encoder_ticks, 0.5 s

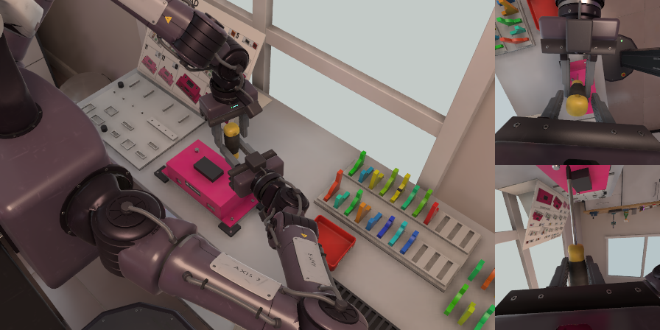R joints 84 78 -122 123 13 33 63, 416 -86 233, 23 97 -7, -97 23 0, 30. L joints 134 -3 -117 96 -54 41 -95, 416 -84 267, 0 -2 -100, -96 29 -1, 50. Torso joints 820. Base. Camera -76 -599 1038, 46 44 -77, 69 -73 0
3007,2937,665,3445,2194,2422,2762,30,3574,2010,722,3136,1432,2509,970,50,820,0,0,2048

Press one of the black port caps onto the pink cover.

3010,2940,666,3449,2186,2413,2764,0,3581,2144,651,3232,1440,2466,907,50,820,0,0,2048
